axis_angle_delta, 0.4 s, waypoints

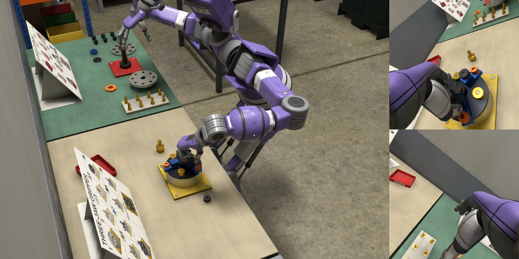R 422 -156 331, 0 0 -100, 100 0 0, 96, tips 15 -12 123, 21 106 124, 4 106 125, -13 107 122. L 428 391 121, -1 1 -100, -62 79 1, 18, tips 15 -30 124, 24 -63 125, 7 -63 125, -10 -41 57. Base. Camera 888 1447 1211, -32 -70 -64, -90 43 -2

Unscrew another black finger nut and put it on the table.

right position: 0.0 0.0 0.0; rotation: -0.83 -0.56 -0.10 0.1
left position: 0.1 -0.1 0.0; rotation: 0.00 0.00 1.00 47.8; gripper: 0.3; thumb: 0.4 -3.3 -1.5; index: -0.3 1.6 -0.6; middle: -0.2 1.6 -0.8; ring: 0.0 -0.1 -0.1
base: 0.0 0.0 0.0
